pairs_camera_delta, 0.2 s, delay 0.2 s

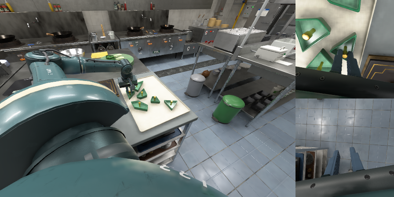R 479 185 221, 32 50 81, 64 51 -57, 25. L -125 -50 714, -4 56 83, -97 17 -17, 12. Base. Head 50 42. Camera 1304, 0 -74 -67

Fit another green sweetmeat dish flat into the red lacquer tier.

R: position x=+0 y=+0 z=+0 | L: position x=-21 y=-49 z=-52 rotation rx=-0.3 ry=-3.3 rz=-3.0 grip=-12 | base forward=+0 left=+0 turn_left=+0.0
